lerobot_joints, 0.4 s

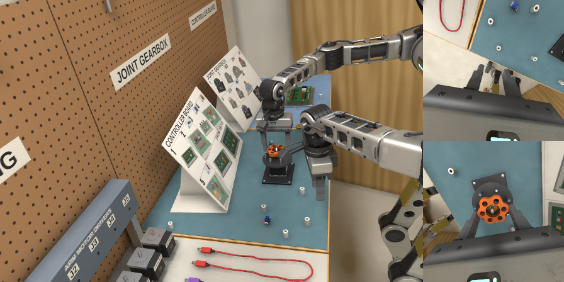R joints 88 -2 -91 55 -91 88 150, 522 36 107, 0 0 -100, 100 -5 0, 65. L joints 104 65 -106 116 94 -85 -120, 390 279 132, 0 0 -100, 18 -98 0, 42. Torso joints 444. Base. Camera 388 990 728, 30 -81 -50, -95 -25 -18
{"right_j1.pos": 88.4, "right_j2.pos": -1.6, "right_j3.pos": -91.5, "right_j4.pos": 55.2, "right_j5.pos": -90.7, "right_j6.pos": 87.8, "right_j7.pos": 150.0, "right_grip.pos": 59, "left_j1.pos": 104.1, "left_j2.pos": 65.3, "left_j3.pos": -105.7, "left_j4.pos": 115.8, "left_j5.pos": 94.2, "left_j6.pos": -84.9, "left_j7.pos": -120.2, "left_grip.pos": 38, "t1.pos": 443.8, "forward.pos": 0.0, "left.pos": 0.0, "turn_left.pos": 0.0}

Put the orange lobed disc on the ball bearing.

{"right_j1.pos": 86.9, "right_j2.pos": -1.8, "right_j3.pos": -92.3, "right_j4.pos": 54.9, "right_j5.pos": -91.5, "right_j6.pos": 86.5, "right_j7.pos": 149.7, "right_grip.pos": 50, "left_j1.pos": 104.1, "left_j2.pos": 65.3, "left_j3.pos": -105.7, "left_j4.pos": 115.8, "left_j5.pos": 94.2, "left_j6.pos": -84.9, "left_j7.pos": -120.2, "left_grip.pos": 38, "t1.pos": 443.9, "forward.pos": 0.0, "left.pos": -0.1, "turn_left.pos": 0.0}
